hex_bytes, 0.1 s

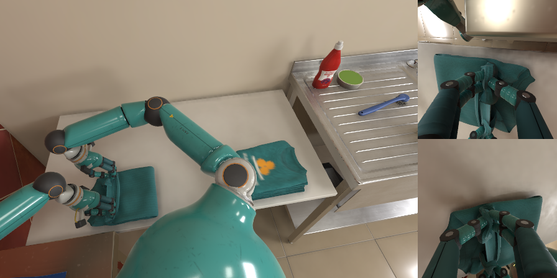R -367 795 432, 30 95 6, 94 -31 17, 0, tips 0 -8 144, 12 9 146, -12 9 146. L -338 796 293, 30 95 6, -94 31 -17, 2, tips 0 9 143, 12 -10 146, -12 -10 146. Base. Camera 842, 0 80 60, 100 0 0

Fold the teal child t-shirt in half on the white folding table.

8057F281A87B810804FFF8007C481980082781180082380F80181680A78C7F5801FFF80082F8188007D48108007DD810800800800
